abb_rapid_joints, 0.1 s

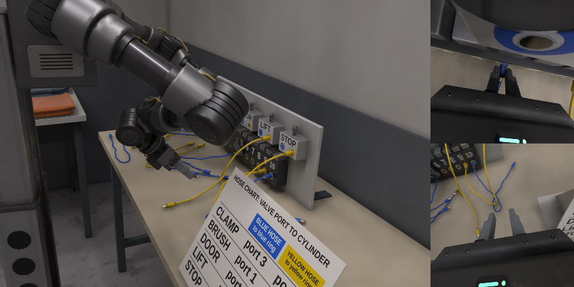R joints 61 30 -123 136 -39 -98 149, 347 -165 196, 69 13 -71, 18 -98 0, 30. L joints 60 24 -98 67 -39 -38 130, 626 238 69, 45 9 -89, 18 -98 -1, 14. Torso joints 941. Base. Camera 155 -1164 687, 24 90 -37, 97 -25 3
T_ROB_R: MoveAbsJ [60.6,29.8,-123.3,136.4,-39.0,-98.1,149.4], vmax, fine, tool0;
T_ROB_R: g_MoveTo 29.6;
T_ROB_L: MoveAbsJ [59.6,24.5,-97.7,67.5,-38.7,-37.6,130.1], vmax, fine, tool0;
T_ROB_L: g_MoveTo 13.6;
Set_torso [941.2];
Set_base [0.0,0.0,0.0];

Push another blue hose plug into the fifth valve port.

T_ROB_R: MoveAbsJ [60.7,29.8,-123.4,136.5,-39.1,-98.2,149.6], vmax, fine, tool0;
T_ROB_L: MoveAbsJ [59.4,24.8,-97.7,68.5,-37.9,-38.4,130.1], vmax, fine, tool0;
T_ROB_L: g_MoveTo 0.0;
Set_base [0.1,0.0,0.0];
